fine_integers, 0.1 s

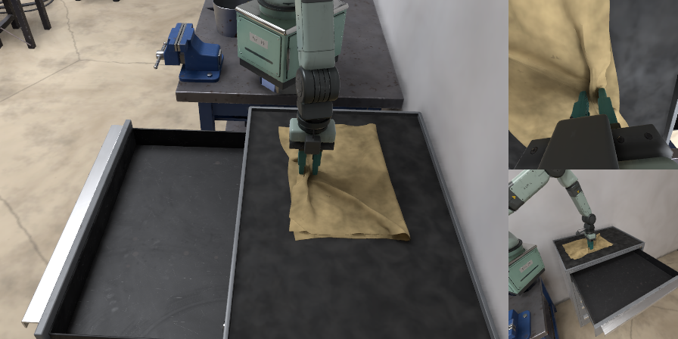R 386 -329 128, 0 0 -100, -70 -71 0, 20. Camera 885 -938 850, -55 48 -68, 67 75 0
38639,-32896,12799,29047,-11956,-34,1989

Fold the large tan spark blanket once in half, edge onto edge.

38641,-32896,12099,29050,-11965,-40,1989
